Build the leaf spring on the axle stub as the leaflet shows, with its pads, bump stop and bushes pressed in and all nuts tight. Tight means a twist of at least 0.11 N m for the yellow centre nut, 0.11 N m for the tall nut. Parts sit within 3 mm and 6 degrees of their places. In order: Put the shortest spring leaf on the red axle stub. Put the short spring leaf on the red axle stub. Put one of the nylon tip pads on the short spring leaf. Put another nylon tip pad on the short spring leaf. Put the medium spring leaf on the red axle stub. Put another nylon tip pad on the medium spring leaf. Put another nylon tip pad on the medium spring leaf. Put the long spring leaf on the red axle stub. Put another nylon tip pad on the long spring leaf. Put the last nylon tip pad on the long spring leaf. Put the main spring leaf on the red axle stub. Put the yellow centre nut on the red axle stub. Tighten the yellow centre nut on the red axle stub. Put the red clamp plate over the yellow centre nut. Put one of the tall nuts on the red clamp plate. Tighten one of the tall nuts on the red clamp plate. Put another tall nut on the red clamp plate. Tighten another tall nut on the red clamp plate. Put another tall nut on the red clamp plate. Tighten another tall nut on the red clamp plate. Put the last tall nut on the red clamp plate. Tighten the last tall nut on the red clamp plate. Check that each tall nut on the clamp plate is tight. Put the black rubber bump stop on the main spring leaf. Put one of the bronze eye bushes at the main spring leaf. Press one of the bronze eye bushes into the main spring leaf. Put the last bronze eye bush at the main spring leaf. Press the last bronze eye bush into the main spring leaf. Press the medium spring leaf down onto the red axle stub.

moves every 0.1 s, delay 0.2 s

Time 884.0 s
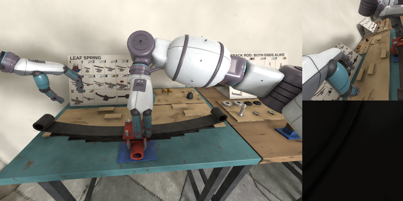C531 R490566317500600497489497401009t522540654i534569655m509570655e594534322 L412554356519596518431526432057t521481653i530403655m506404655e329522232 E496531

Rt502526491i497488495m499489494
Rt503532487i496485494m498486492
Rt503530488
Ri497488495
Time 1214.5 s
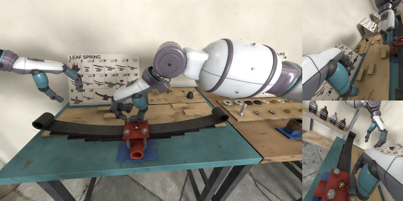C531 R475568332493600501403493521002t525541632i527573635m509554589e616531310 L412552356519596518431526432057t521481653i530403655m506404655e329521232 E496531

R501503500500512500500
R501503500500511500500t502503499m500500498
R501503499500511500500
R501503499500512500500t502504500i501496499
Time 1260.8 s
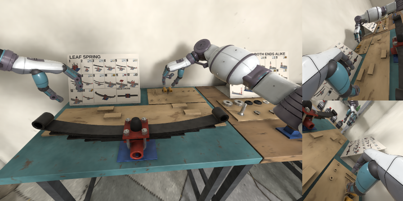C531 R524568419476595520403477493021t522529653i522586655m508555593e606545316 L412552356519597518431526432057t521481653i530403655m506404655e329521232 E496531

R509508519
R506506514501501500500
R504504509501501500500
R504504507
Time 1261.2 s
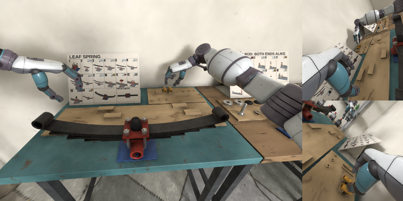C531 R529573429474594522404475492020t522530653i522586655m508555593e599547319 L412552356519597518431526432057t521481653i530403655m506404655e329521232 E496531

R504504505
R502502503
hold
hold
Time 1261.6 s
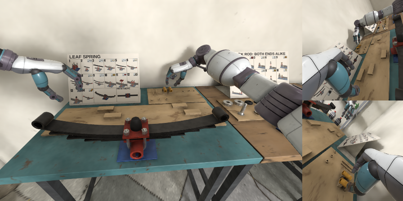C531 R531574433473594523404474493020t522530653i522586655m508555593e596547320 L412552356519597518431526432057t521481653i530403655m506404655e329521232 E496531

hold
hold
R500504502i500499500
R499508503t500504500i501496500
R499512504500500501500
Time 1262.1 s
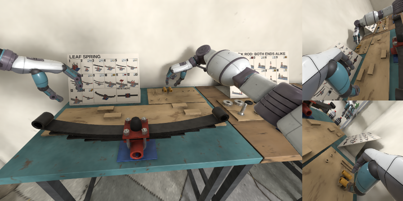C531 R531574433474594523404475493020t522530653i522586655m508555593e596547320 L412552356519597518431526432057t521481653i530403655m506404655e329521232 E496531

R500514503t499500500i500499500e498503500
R501514502t500503499i500496499m500500499
R501511501t499500500i500499500m500500501
R500509500t500501500m500500501
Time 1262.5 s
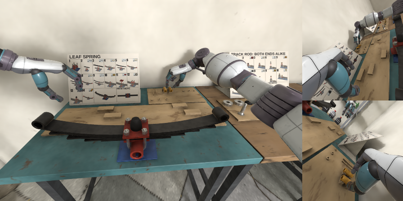C531 R531579434473593523404474493015t522533653i523583655m508555593e595548321 L412552356519597518431526432057t521481653i530403655m506404655e329521231 E496531

R499505500t500503500i500497500m500500499
Rt501508498i501492498m500499496
Rt500499500i499501500m500499500
Rt500498501m500500502
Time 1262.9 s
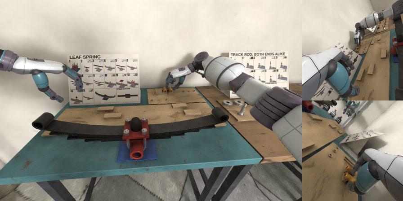C531 R531583435473593524404474493014t521534653i523581655m508555593e594550321 L412553356519597518431526432057t521481653i530403655m506404655e329521232 E496531

Ri499505501
hold
R500502500
R499504500
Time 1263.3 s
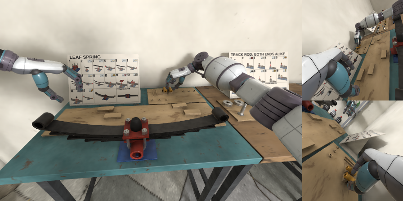C531 R531583435473593524404474493013t521534653i523581655m509554593e595550321 L412552356519597518431526432057t521481653i530403655m506404655e329521232 E496531

R499505501
R499504501
hold
hold
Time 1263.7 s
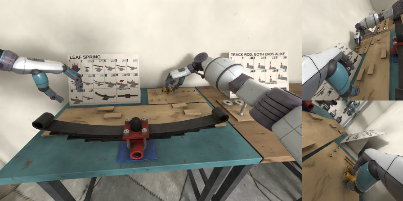C531 R530584435473593524404474493013t521534653i523581655m509554593e594551321 L412552356519597518431526432057t521481653i530403655m506404655e329521232 E496531

hold
Ri500501501
Rt500503500i500500501
Rt500506500i500497501
Ri501495500
Rt500502500i501493500
Rt500499500i501493500
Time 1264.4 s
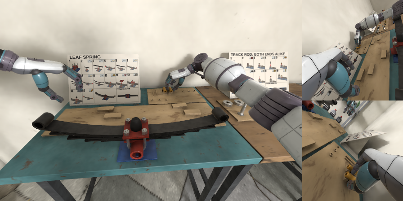C531 R530585435473593524404474493010t522536653i523580655m509554593e594551321 L412553356519597518431526432057t521481653i530403655m506404655e329521232 E496531

Rt500504499i500496499
Rt500510497i501493497m500500497
Rt500511497m500499496
Rt500508498i501495498
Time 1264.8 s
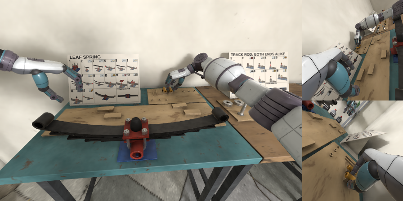C531 R530585435473593524404474493007t522537654i524575656m509554593e594551321 L412552356519596518431526432057t521481653i530403655m506404655e329521232 E496531

Rm500500496
Rm500500496
Rm500500496
Rm500500496
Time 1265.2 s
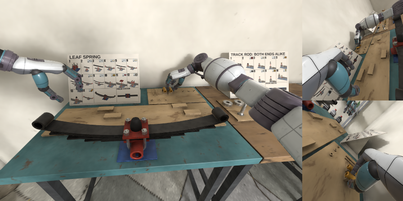C531 R530585435473593524404474493005t522539653i524575655m509554589e594551321 L412553356519597518431526432057t521481653i530403655m506404655e329521232 E496531

hold
Rm500500496
hold
R499499501
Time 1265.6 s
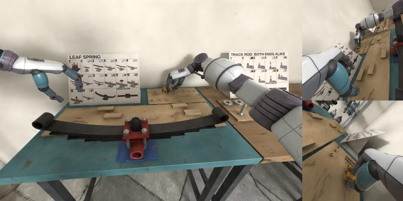C531 R530585435473593524404474493005t522539653i524575655m509554584e594551321 L412553356519597518431526432057t521481653i530403655m506404655e329521232 E496531

Rm500501498
hold
hold
R500498500
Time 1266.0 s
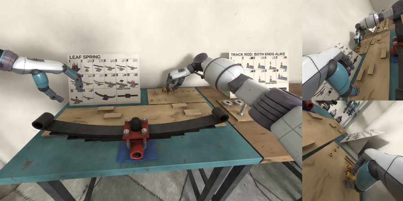C531 R530585435473593524404474493005t522539653i524575655m509554581e594551321 L412553356519597518431526432057t521481653i530403655m506404655e329521232 E496531

R500495500
R501492500
R500489500
R500488500
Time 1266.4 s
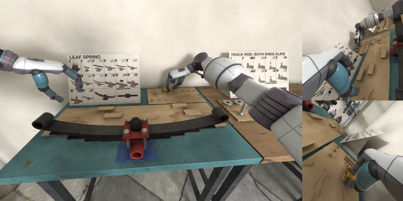C531 R530584435473593524404474493006t522539653i524575655m509555580e594551321 L412553356519597518431526432057t521481653i530403655m506404655e329521232 E496531

R500487500
R500489500i501494498
R500491500t501509498i501492498
R500495500t501511497i501491497m500501499
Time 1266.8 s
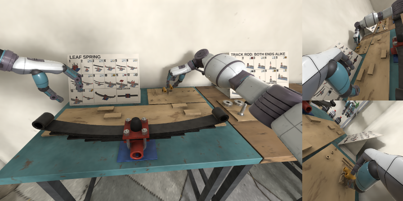C531 R530578435473593524404474493006t521539653i524575655m509555580e593548322 L412553356519597518431526432057t521481653i530403655m506404655e329521232 E496531

Rt501512497i501490497
Rt502513497i502488497
Rt502514496i502487496
R500499499
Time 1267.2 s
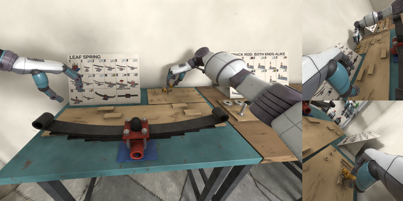C531 R530577435473593524404474493005t521539653i524575655m509556579e593547322 L412553356519597518431526432057t521481653i530403655m506404655e329521232 E496531

R501497497
R502493494
R504488491
R505483488e518493493
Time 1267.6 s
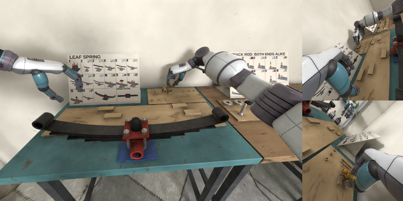C531 R530576434473593524404474493005t521540653i524575655m509556579e594547321 L412553356519597518431526432057t521481653i530403655m506404655e329521232 E496531

R505478484
R505474479
R506472473
R507474468
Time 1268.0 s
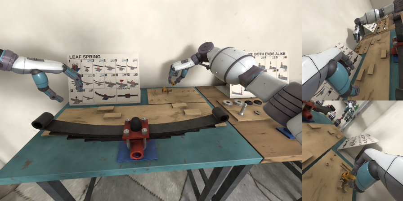C531 R532567427473593524404474493005t521540653i524575655m509556579e604545317 L412552356519596518431526432057t521481653i530403655m506404655e329521231 E496531

R509479462e538496477
R510484458
R510487455499500500500
R510487455
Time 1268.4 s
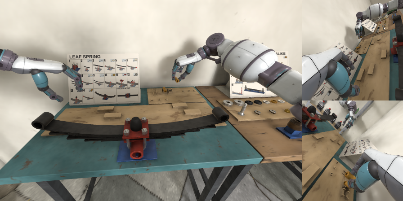C531 R535558414474593524404475493005t521540653i524575655m509556579e615543310 L412552356519596518431526432057t521481653i530403655m506404655e329521231 E496531

R511488456499500501500e534498471
R512488457
R511487456499500501500
R511487455e528496470
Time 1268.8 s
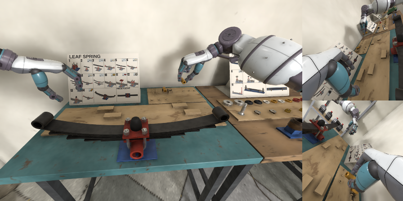C531 R540553396474593525403475494005t521540653i524575655m509556579e631543298 L412552356519596518431526432057t521481653i530403655m506404655e329521231 E496531

R511486455499500500500
R511485456
R510485457499500501500
R510487457e522494468
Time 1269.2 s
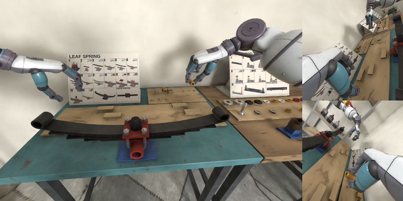C531 R544547377474593525403475495005t522540653i524575655m509556579e643541285 L412552355519596518431526432057t521481653i530403655m506404655e329521231 E496531

R510489456499500500500
R510490454
R508495454
R506498455
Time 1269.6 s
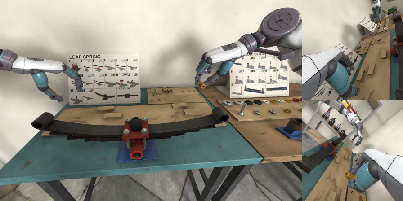C531 R548543358474593525403475495005t521540653i524575655m509556579e652539272 L412552356519596518431526432057t521481653i530403655m506404655e329521232 E496531

R506500455e518496462
R507501454
R508501454
R507501455
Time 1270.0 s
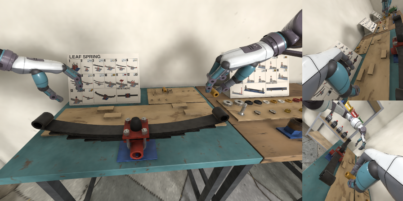C531 R551542339474593525403475495005t522540653i524575655m509556579e660538257 L412552356519596518431526432057t521481653i530403655m506404655e329521231 E496531

R507501456
R506502458
R505507465
R504512473
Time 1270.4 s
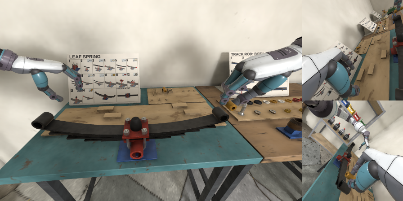C531 R554542320474593525403475495005t522540653i524575655m509556579e666537239 L412552356519596518431526432057t521481653i530403655m506404655e329521231 E496531

R504519484
R503524493
R501523498
R499518499
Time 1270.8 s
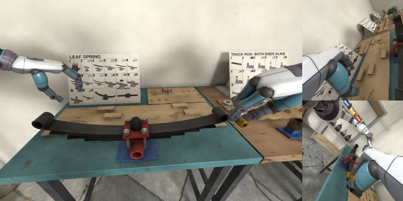C531 R555549310474593525403474495005t522540653i524575655m509556579e668536225 L412552356519596518431526432057t521481653i530403655m506404655e329521232 E496531

R499512499
R500507499
hold
hold
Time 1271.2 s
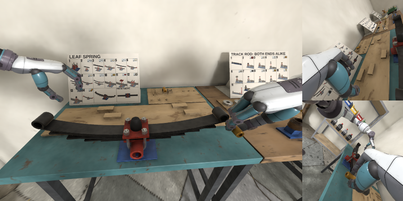C531 R555556309474593524403474495005t522540653i524575655m509556579e669536222 L412552356519597518431526432057t521481653i530403655m506404655e329521231 E496531

hold
R500499502500501500500
R500498505
R499498507500501500500
R499499508500502500500
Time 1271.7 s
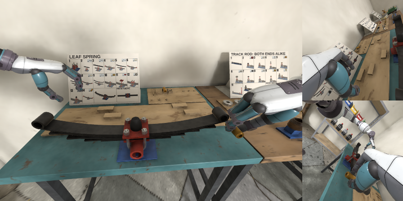C531 R555556310474593524403474496005t522540653i524575655m509556579e669536222 L412552356519597518431526432057t521481653i530403655m506404655e329521232 E496531

R499500509
R500500508500502500500
hold
hold
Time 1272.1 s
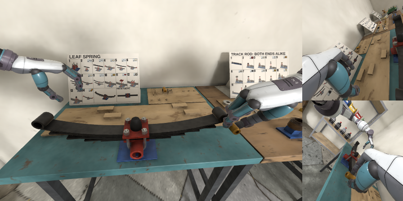C531 R555556313475593525403474498005t522540653i524575655m509556579e668536225 L412552356519597518431526432057t521481653i530403655m506404655e329521232 E496531

hold
R500500500
hold
hold
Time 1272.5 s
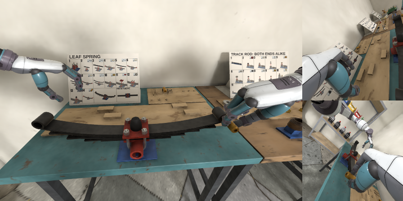C531 R555556314475593525403474499005t522540653i524575655m509556579e668536225 L412552356519597518431526432057t521481653i530403655m506404655e329521232 E496531

R500500500t503514496
hold
hold
R500500501
R500500502
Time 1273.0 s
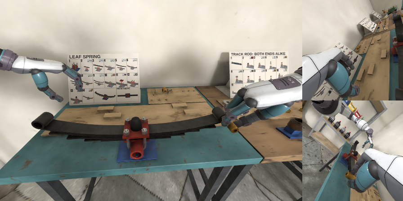C531 R555556314475593525403474499005t522540653i524575655m509556579e668536225 L412552356519597518431526432057t521481653i530403655m506404655e329521232 E496531

R500500502
R500499502
hold
R500499502
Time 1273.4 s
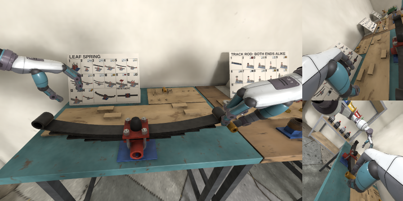C531 R555556315475593525403474499005t522540653i524575655m509556579e668536226 L412552356519597518431526432057t521481653i530403655m506404655e329521231 E496531

R500500502
R500500503
hold
R500499502
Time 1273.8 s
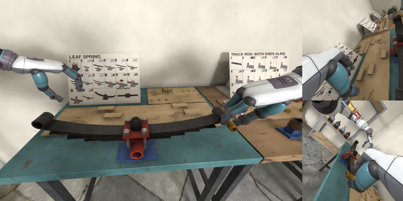C531 R555556316475593525403474499005t522540653i524575655m509556579e668537227 L412552356519597518431526432057t521481653i530403655m506404655e329521232 E496531

R500500503
R500500503
R499500502
R499500502
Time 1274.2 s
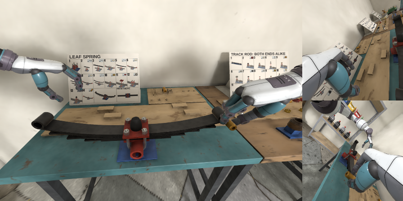C531 R555556317475593525403474499005t523540653i524575655m509556579e668537228 L412552356519597518431526432057t521481653i530403655m506404655e329521232 E496531

R500500502
R500499502
R500499501
hold
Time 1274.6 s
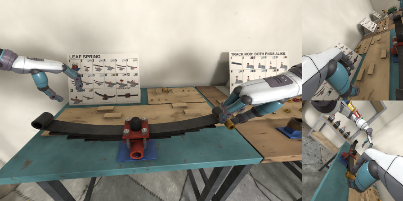C531 R555556318475593525403474499005t523540653i524575655m509556579e668537229 L412552356519597518431526432057t521481653i530403655m506404655e329521232 E496531

hold
Rt500507498i501493498
Rt501500500i500499500
Rt500499500i500501500
hold
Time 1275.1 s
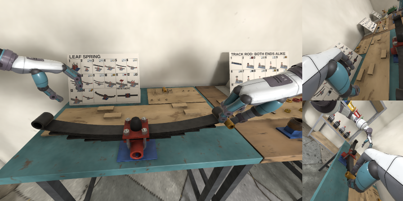C531 R555556318475593525403474499006t522539653i524575655m509556579e668537229 L412552356519597518431526432057t521481653i530403655m506404655e329521232 E496531

Rt500499500i500501500
Ri500501500
Rt500495500i499505500m500500501
Rt500492500i499508500m500501504
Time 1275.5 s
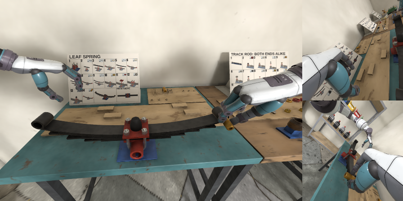C531 R555556318475593525403474499008t522537653i524577655m509556579e668537229 L412552356519597518431526432057t521481653i530403655m506404655e329521232 E496531

Rt499490500i498511500m500498508
Rt499489500i498512500m500498510
Rt499489500i499512500
Rt500488500i500511500m500501504
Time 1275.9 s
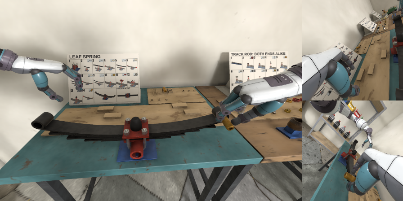C531 R555556318475593525403474499021t522529653i522587655m509555585e668537229 L412552356519597518431526432057t521481653i530403655m506404655e329521232 E496531

Rt500488500i500511500m500500503
Rt500488500i500511500m500500503
Rt500489500i500511500
Rt500489500i500511500
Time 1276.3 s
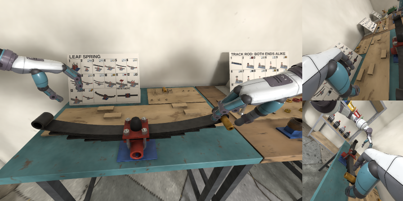C531 R555556318475593525403474499042t521515653i522601655m509554591e668537229 L412552356519597518431526432057t521481653i530403655m506404655e329521232 E496531

Rt500489500i500511500
Rt500489500i500510500
Rt500493500
hold
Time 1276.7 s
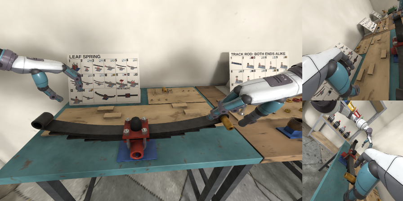C531 R555556318475593525403474499064t521501654i521616655m509554593e668537229 L412552356519597518431526432057t521481653i530403655m506404655e329521232 E496531

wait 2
R500498500
R500495500
R500494501499502500500
R500494501498506500500
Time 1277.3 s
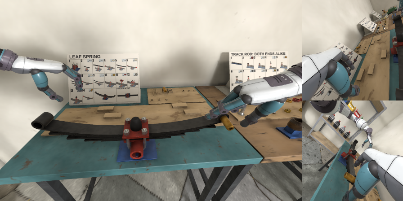C531 R555556318475593525403474499071t521495653i522620655m509554593e668537229 L412552356519597518431526432057t521481653i530403655m506404655e329521232 E496531

R499494501497510500500
R499496501496514500500
R499498502496516500500
R499499503496517500500
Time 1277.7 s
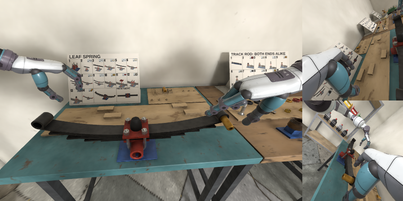C531 R554553318477594524404474507071t521495653i522620655m509554593e668537229 L412552356519597518431526432057t521481653i530403655m506404655e329521231 E496531

R499500502496516500500
R499500502496516500500
R499500501496517500500
R499500501496517500500
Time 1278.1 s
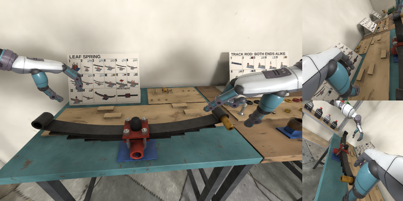C531 R554553319483596523408476532071t521495654i522620655m509554593e668536228 L412552356519597518431526432057t521481653i530403655m506404655e329521232 E496531

R499500502497516499500
R500501503496516499500
R500501502496517500500
R500501502496517500500
